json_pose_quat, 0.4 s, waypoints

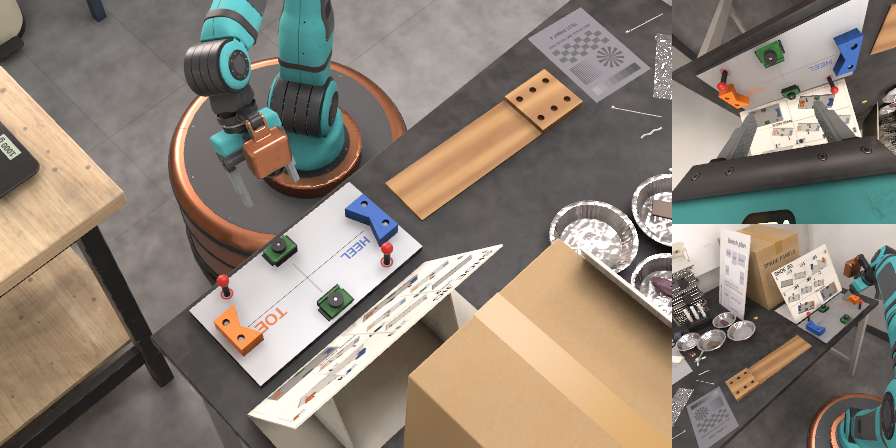R 274 -398 196, 49 -24 -84, 43 90 0, 80. Camera 861 -1051 1528, -29 42 -86, 85 52 -4
{"arm": {"position": [0.274, -0.398, 0.196], "rotation": [0.279, 0.213, 0.934, -0.062], "gripper": 0.080}}

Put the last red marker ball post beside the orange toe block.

{"done": true}
